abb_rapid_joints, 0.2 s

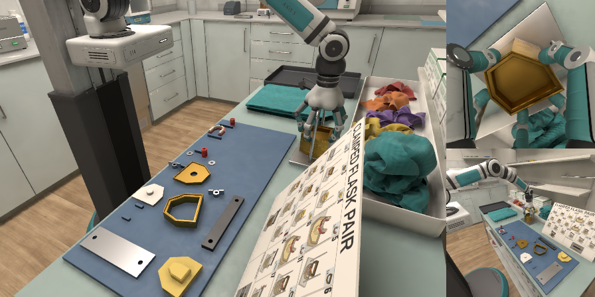R joints 0 68 59 0 53 9, 753 5 86, 0 0 -100, 99 -14 0, 85, tips 0 -52 146, 48 -17 146, 28 42 146, -26 42 146, -47 -17 146. Torso joints 730. Base. Camera 739 -759 496, -31 78 -54, 94 35 -4
MoveAbsJ [-0.4,67.8,58.7,0.0,53.1,8.6], vmax, fine, tool0;
g_MoveTo 84.7;
Set_thumb [0.0,-51.6,146.2];
Set_index [47.6,-17.3,146.0];
Set_middle [27.9,41.9,146.1];
Set_ring [-25.9,41.7,145.8];
Set_little [-47.5,-17.1,146.2];
Set_torso [730.0];
Set_base [0.0,0.0,0.0];

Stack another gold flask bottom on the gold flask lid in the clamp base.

MoveAbsJ [-0.4,68.0,58.5,-0.1,52.9,8.7], vmax, fine, tool0;
g_MoveTo 69.5;
Set_thumb [0.0,-33.9,142.1];
Set_index [25.6,-6.0,139.6];
Set_middle [27.7,18.5,141.1];
Set_ring [-24.3,17.7,139.8];
Set_little [-24.5,-5.6,139.2];
